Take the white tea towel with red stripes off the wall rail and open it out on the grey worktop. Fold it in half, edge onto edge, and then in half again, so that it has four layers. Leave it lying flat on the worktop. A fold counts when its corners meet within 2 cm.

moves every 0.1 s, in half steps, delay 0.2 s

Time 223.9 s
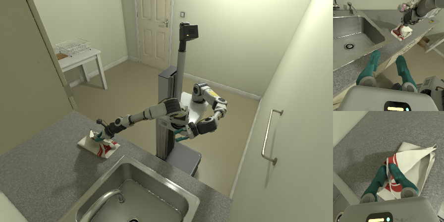C541 R395704415418555485481500598003e508644425 L517681405407535487485496599036e600682480

R426502451e443574472
R433506442500496498500
R451508449
R465506463500498500500
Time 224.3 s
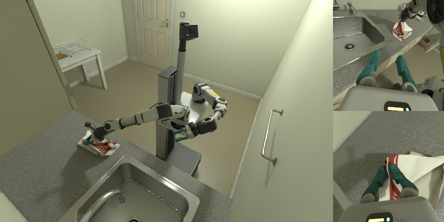C541 R381704406419557483479500598003e497657420 L517681405407535487485496599036e600682480

R483502479
R495498493
hold
hold
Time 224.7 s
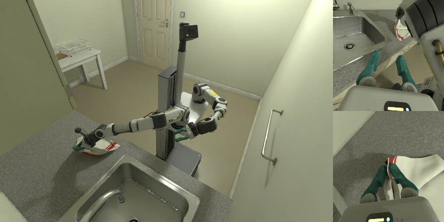C541 R374706399420557482478500598003e493664419 L517681405407535487485496599036e600682480

hold
hold
hold
hold
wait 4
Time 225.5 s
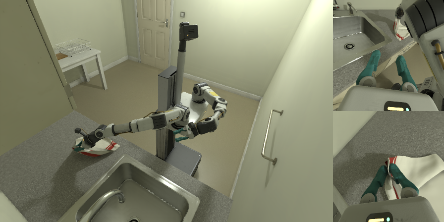C541 R374706399420557482478500598003e493664419 L517681405407535487485496599036e600682480

hold
R501510520500498500500
R501522538500496498500
R498534560501496496500
R498534570501494496500
R505512577501494496500
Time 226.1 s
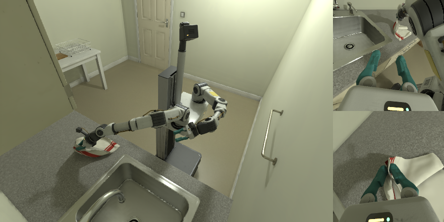C541 R374710406421558481476499597003e491661423 L517681405407535487485496599036e600682480

R513482581e499460534
R520460577501496496500e508458527
R522452578e512458528
R524456576500496498500e514460530
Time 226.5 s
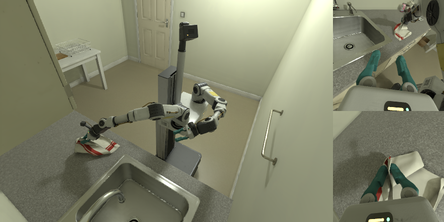C541 R375709421423559479473500596003e490652430 L517681405407535487485496599036e600682480

R527464580500496498500
R535482580
R544500579500498498500
R550510578503498496500
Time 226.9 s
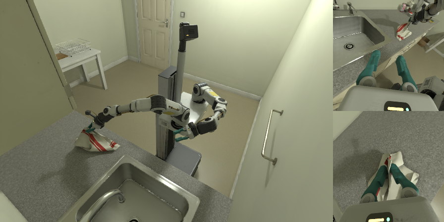C541 R381702436424560477471500596003e493644437 L517681405407535487485496599036e600682480

R548512573
R540510562500498498500
R528506546
R517504527
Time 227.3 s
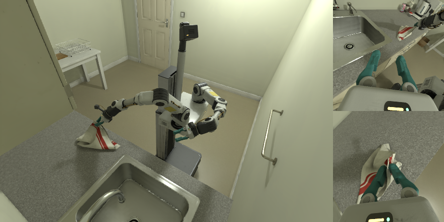C541 R390704451424561476470500595003e496638443 L517681405407535487485496599036e600682480

hold
hold
hold
hold
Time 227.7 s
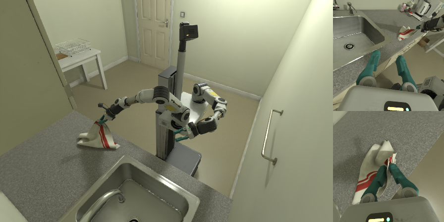C541 R391705454425561476469500595003e497637444 L517681405407535487485496599036e600682480

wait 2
R509484495
R516468488
R523452479500502502500
R526446473500504502500
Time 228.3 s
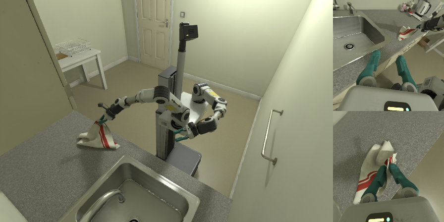C541 R393702452425561476469500595003e499635445 L517681405407535487485496599036e600682480

R528446461500504502500
R526454455500504502500
R524464461498504502500
R516474472
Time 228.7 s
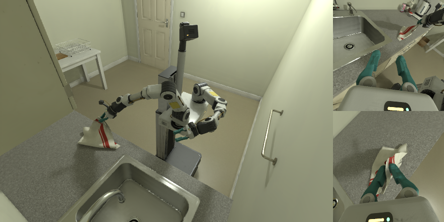C541 R398692445423560478472499596003e509630447 L517681405407535487485496599036e600682480

R510486485
R505494495
hold
hold
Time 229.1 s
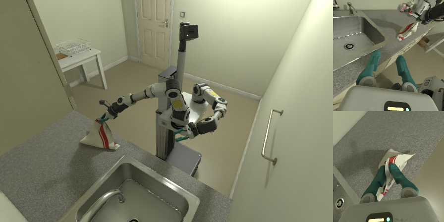C541 R400689441423560478473500596003e513628448 L517681405407535487485496599036e600682480

hold
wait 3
R506502475500504502500
R509504449499506504500
R511506433499506504500
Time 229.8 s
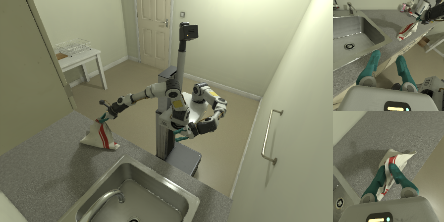C541 R400689440422559479474500596003e513628448 L517681405407535487485496599036e600682480

R513504437499504504500
R509502461
R504498486500502502500
hold
